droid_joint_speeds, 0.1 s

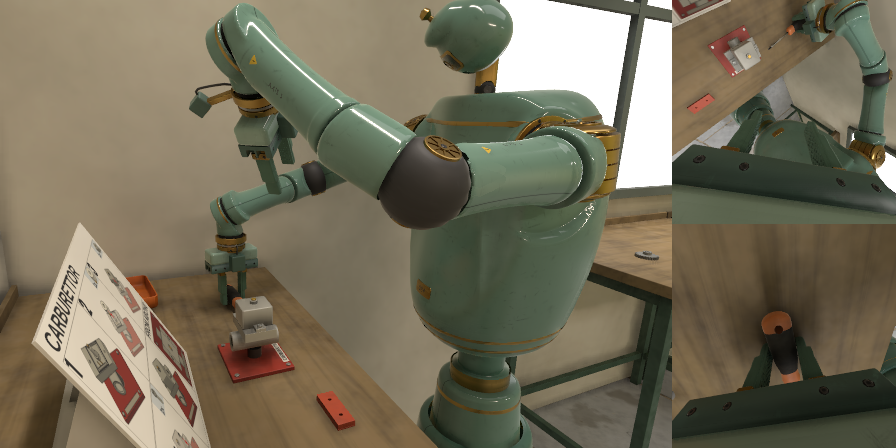R joints 67 41 -76 85 100 -100 -36, 511 -254 19, 0 0 -100, -95 -32 0, 33. L joints 90 27 -56 87 159 -127 -96, 444 64 354, -29 -50 -82, -41 -71 58, 60. Torso joints 369. Base. Camera 549 777 444, -26 -94 -23, -97 26 3

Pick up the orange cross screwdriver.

[0.17, 0.11, 0.03, 0.22, 0.24, -0.21, 0.10, 1.00, 0.00, 0.00, 0.00, 0.00, 0.00, 0.00, 0.00, 0.46, 0.000, 0.000, 0.000, 0.00]
